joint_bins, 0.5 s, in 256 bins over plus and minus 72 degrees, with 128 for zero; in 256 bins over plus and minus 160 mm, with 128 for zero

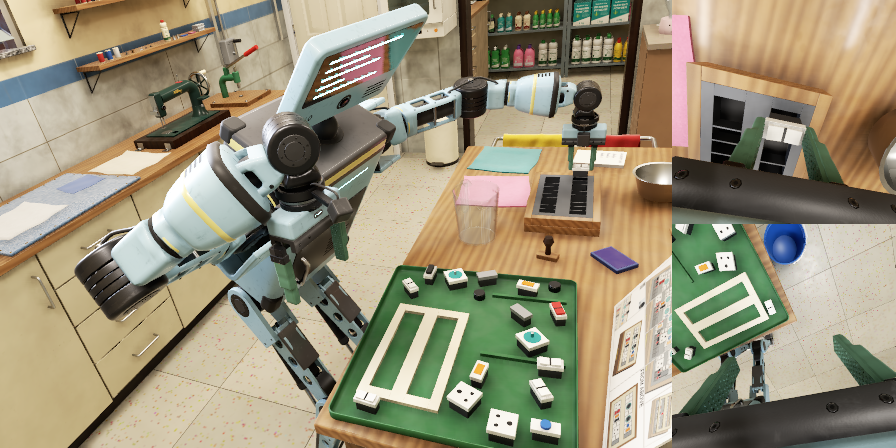R joints 161 68 -94 112 -61 115 -130, 380 -359 337, 0 0 -100, 0 -100 0, 110. L joints 130 66 -109 51 99 -85 -94, 515 662 89, -1 1 -100, 98 21 0, 44. Torso joints 371. Base. Camera 828 -805 757, -58 66 -48, 79 59 -16

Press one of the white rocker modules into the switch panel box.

128 128 128 128 128 128 128 255 124 128 129 128 128 132 128 78 128 128 128 128
